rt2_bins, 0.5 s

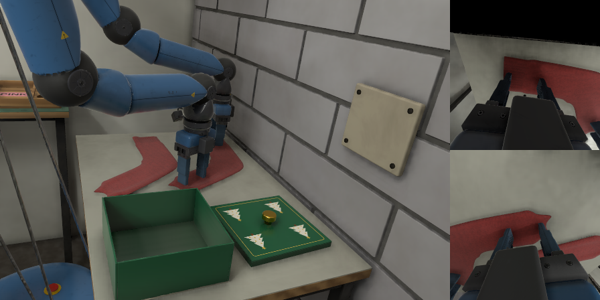R 443 -19 22, 0 0 -100, -87 -50 0, 55. L 592 227 24, 0 0 -100, -6 -100 0, 56. Base. Camera 191 -798 437, 36 85 -38, 93 -35 12

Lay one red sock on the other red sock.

0 128 128 120 128 128 128 106 128 128 119 128 128 128 104 128 128 128
